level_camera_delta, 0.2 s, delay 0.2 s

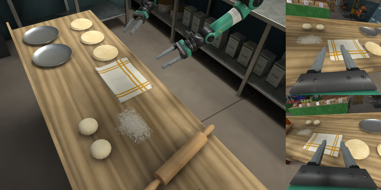R -78 655 1110, -56 41 -72, -70 22 68, 48. L 88 661 845, -86 40 -30, -41 -22 88, 48. Base. Camera 825, 0 72 69, 100 0 0

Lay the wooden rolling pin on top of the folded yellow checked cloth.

R500464500 L500463500 B500500500
